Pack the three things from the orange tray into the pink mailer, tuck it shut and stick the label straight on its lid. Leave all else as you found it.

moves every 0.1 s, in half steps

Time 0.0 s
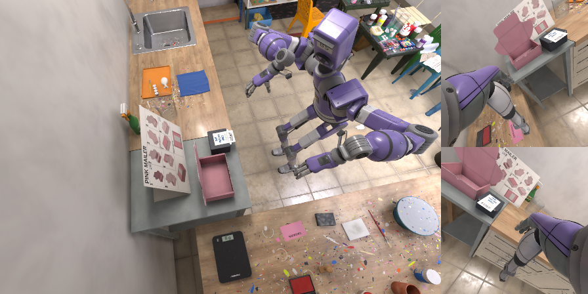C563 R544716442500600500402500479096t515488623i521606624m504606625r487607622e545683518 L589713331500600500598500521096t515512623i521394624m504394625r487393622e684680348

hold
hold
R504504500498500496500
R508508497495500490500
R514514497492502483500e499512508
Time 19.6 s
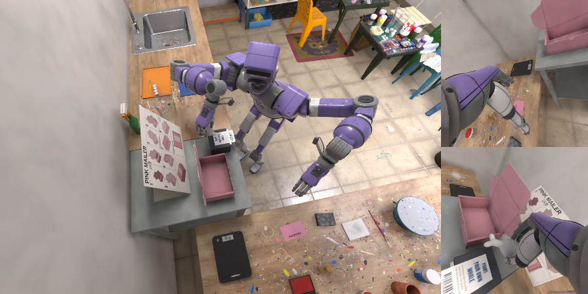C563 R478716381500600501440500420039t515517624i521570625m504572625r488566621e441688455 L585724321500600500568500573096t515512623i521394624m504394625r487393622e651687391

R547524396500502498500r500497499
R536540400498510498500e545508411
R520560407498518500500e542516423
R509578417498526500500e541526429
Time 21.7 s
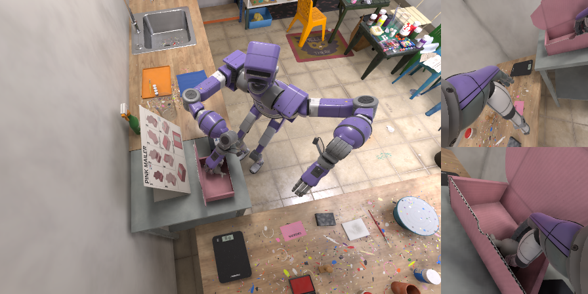C563 R485762350501600500422500438040t515517624i521570625m504572625r487565621e455708424 L585724321500600500568500573096t515512623i521394624m504394625r487393622e652687391

R500506500t500499500i500501500m500501500r500501500
Rt500499500r500502500
Rt500499500i500502500m500502500r500503500
Rt500499500i500502500m500502500r500503500
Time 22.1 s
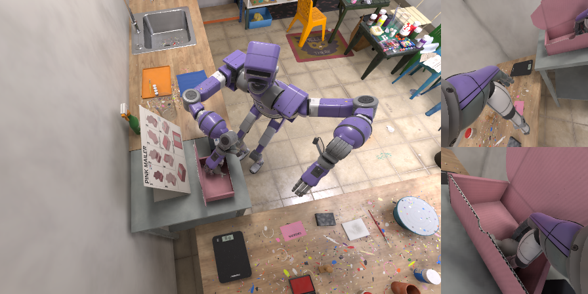C563 R485762350500600500422500438045t515514624i521573625m504575625r487568621e455709424 L585724321500600500568500573096t515512623i521394624m504394625r487393622e652687391

Rt500496500i500506500m500506500r500507500
Rt500494499i500511500m500510500r500512500
Rt500496500i500511500m500510500r500513500
Rt500499500i500509500m500508500
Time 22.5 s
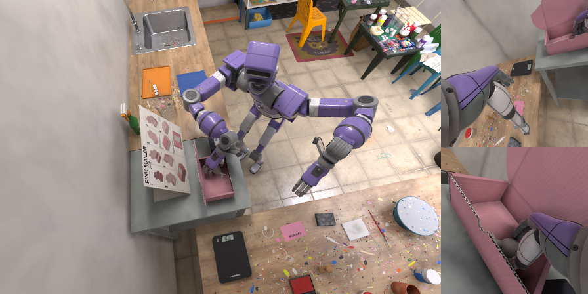C563 R485762350500600500422500438060t515509624i521584625m504583625r487581621e455709424 L585724321500600500568500573096t515512623i521394624m504394625r487393622e652687391

Rt500502500i500503500m500505500
Rt500502500i500498500
hold
Ri500497500
Rm500500501
Rm500499501
Rm499498501
R500498500
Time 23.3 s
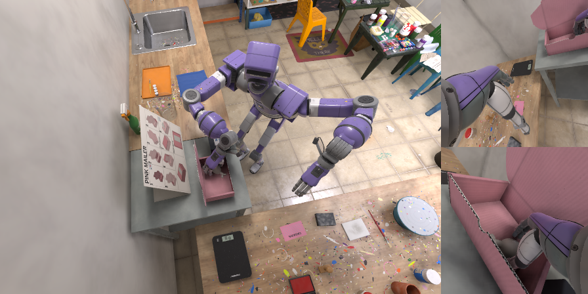C563 R485762350500600500422500438059t515511624i521582625m504586625r487583621e455709424 L585724321500600500568500573096t515512623i521394624m504394625r487393622e652687391

R500472500m500497500
R500442500e502466502
R500414500m500498499e504448502
R502404502500498502500t500502500i500498500m500497500r500498500e507444505
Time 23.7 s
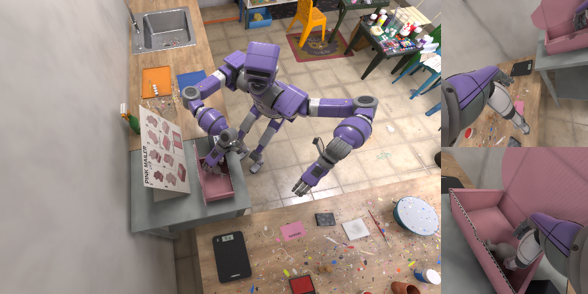C563 R485752350500600500422500438057t515511624i521582625m504583625r487583621e456703424 L585724321500600500568500573096t515512623i521394624m504394625r487393622e652687391

R508400515500488502500t500504500m500499500e498448516
R515398531502474502500t501511500i500494500m500498500r500495500e489446529
R528400553502458502500t500504500i500496500m500496500
R534410571500448504500t500506500i500496500m500497500r500495500
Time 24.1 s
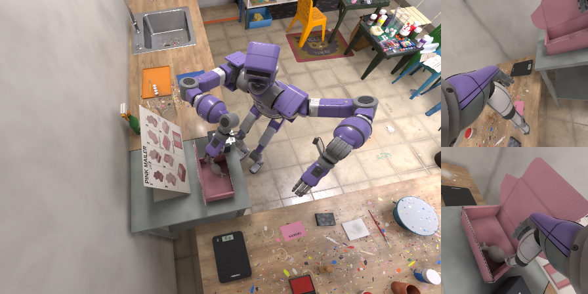C563 R488731356499600500434499425046t515518624i521577625m504580625r487579621e454692430 L585724321500600500568500573096t515512623i521394624m504394625r487393622e652687391

R518416593500448504500t501516497i500490499m500493499
R493430605502458504500t500501500i500498500m500496500
R464454614502476504500t500506499i500495500m500496500
R442482615500492504500t499492502i500503501m500500501e450502614
